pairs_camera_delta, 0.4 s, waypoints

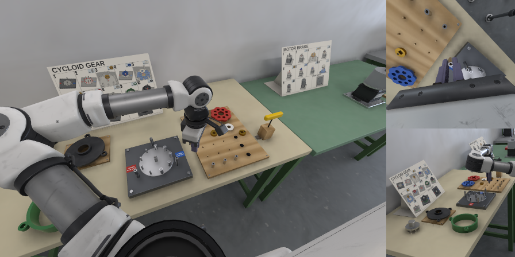R 8 64 551, 0 70 71, -34 67 -66, 11. Base. Camera 535, 0 -70 -72

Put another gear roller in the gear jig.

position x=-135 y=+40 z=-32 rotation rx=-0.3 ry=-0.2 rz=+0.1 grip=-11 | base forward=+0 left=+0 turn_left=+0.0
